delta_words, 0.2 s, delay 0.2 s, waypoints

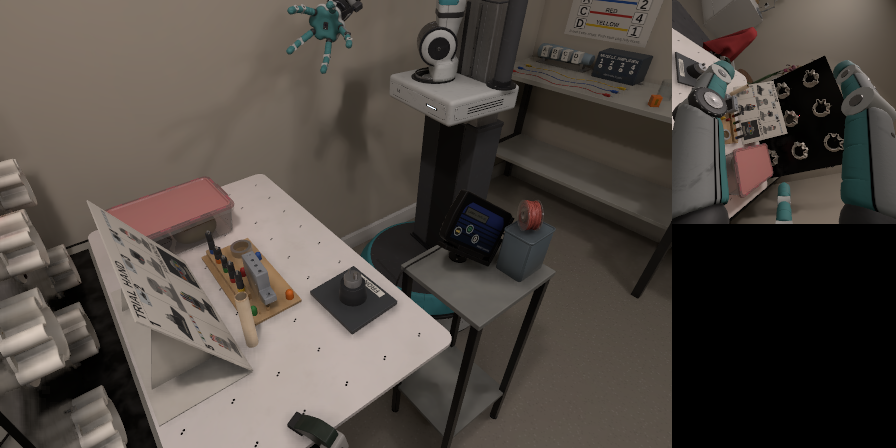R -61 259 1191, -26 13 -96, -95 -18 23, 158, tips 0 -90 147, 85 -28 147, 53 73 147, -53 73 147, -85 -28 147. Base. Camera 743, -2 60 80, 100 3 0

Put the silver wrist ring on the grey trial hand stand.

R right 1 away 1 B552508500
